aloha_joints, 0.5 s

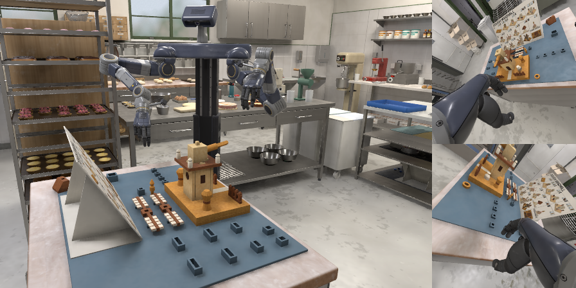R joints 50 94 -115 105 53 -38 56, 503 -166 1021, 0 0 -100, 94 34 0, 61, tips 15 8 124, 23 84 125, 6 84 125, -10 40 66, -21 39 60. L joints 50 62 -34 99 57 -106 -3, 503 302 1210, 0 0 -100, -94 34 0, 48, tips 15 -15 124, 24 -78 125, 6 -78 125, -10 -40 66, -21 -39 60. Torso joints 707. Base. Camera 1901 391 1448, -95 -16 -28, -17 99 1
[0.873, 1.083, -0.586, 1.721, 0.994, -1.848, -0.056, 0.50, 0.015, -0.015, 0.124, 0.024, -0.078, 0.125, 0.006, -0.078, 0.125, -0.010, -0.040, 0.066, -0.021, -0.039, 0.060, 0.881, 1.633, -2.003, 1.831, 0.933, -0.666, 0.977, 0.63, 0.015, 0.008, 0.124, 0.023, 0.084, 0.125, 0.006, 0.084, 0.125, -0.010, 0.040, 0.066, -0.021, 0.039, 0.060, 0.707, 0.000, 0.000, 0.000]

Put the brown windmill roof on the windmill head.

[0.874, 1.084, -0.586, 1.720, 0.994, -1.849, -0.057, 0.49, 0.015, -0.015, 0.124, 0.024, -0.078, 0.125, 0.006, -0.078, 0.125, -0.010, -0.040, 0.066, -0.021, -0.039, 0.059, 0.881, 1.632, -2.002, 1.832, 0.932, -0.667, 0.978, 0.63, 0.015, 0.008, 0.124, 0.023, 0.084, 0.125, 0.006, 0.084, 0.125, -0.010, 0.040, 0.065, -0.021, 0.039, 0.060, 0.707, 0.016, -0.104, 0.296]
